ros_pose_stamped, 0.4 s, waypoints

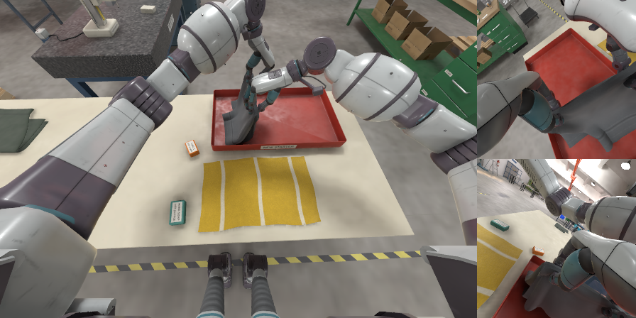R 624 -53 188, -1 32 -95, -4 95 32, 3, tips 22 40 153, 29 63 155, 11 64 156. L 803 -65 177, -1 33 -94, -4 94 33, 2, tips 23 -39 154, 30 -61 154, 9 -62 155. Base. Head 0 62. Camera 176 0 631, 47 0 -88, 0 -100 0
right_pose: {position: {x: 0.6245, y: -0.0533, z: 0.1880}, orientation: {x: 0.023, y: -0.987, z: -0.162, w: 0.001}}
right_gripper: {position: 0.0030}
right_thumb: {thumb_x: 0.0219, thumb_y: 0.0400, thumb_z: 0.1533}
right_index: {index_x: 0.0294, index_y: 0.0632, index_z: 0.1548}
right_middle: {middle_x: 0.0115, middle_y: 0.0636, middle_z: 0.1559}
left_pose: {position: {x: 0.8031, y: -0.0645, z: 0.1768}, orientation: {x: 0.018, y: -0.986, z: -0.167, w: 0.002}}
left_gripper: {position: 0.0021}
left_thumb: {thumb_x: 0.0228, thumb_y: -0.0386, thumb_z: 0.1536}
left_index: {index_x: 0.0299, index_y: -0.0606, index_z: 0.1543}
left_middle: {middle_x: 0.0087, middle_y: -0.0616, middle_z: 0.1549}
base: {forward: 0.0000, left: 0.0000, turn_left: 0.000}
head: {pan: 0.001, tilt: 1.083}

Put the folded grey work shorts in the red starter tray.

right_pose: {position: {x: 0.6297, y: -0.1607, z: 0.0926}, orientation: {x: 0.023, y: -0.967, z: -0.254, w: 0.006}}
right_gripper: {position: 0.0000}
right_thumb: {thumb_x: 0.0264, thumb_y: 0.0805, thumb_z: 0.1359}
right_index: {index_x: 0.0282, index_y: 0.0373, index_z: 0.1417}
right_middle: {middle_x: 0.0075, middle_y: 0.0482, middle_z: 0.1478}
left_pose: {position: {x: 0.8082, y: -0.1720, z: 0.0789}, orientation: {x: 0.017, y: -0.968, z: -0.250, w: 0.002}}
left_gripper: {position: 0.0000}
left_thumb: {thumb_x: 0.0263, thumb_y: -0.0794, thumb_z: 0.1366}
left_index: {index_x: 0.0279, index_y: -0.0351, index_z: 0.1417}
left_middle: {middle_x: 0.0070, middle_y: -0.0487, middle_z: 0.1474}
base: {forward: 0.0000, left: -0.0001, turn_left: 0.000}
head: {pan: -0.001, tilt: 1.082}
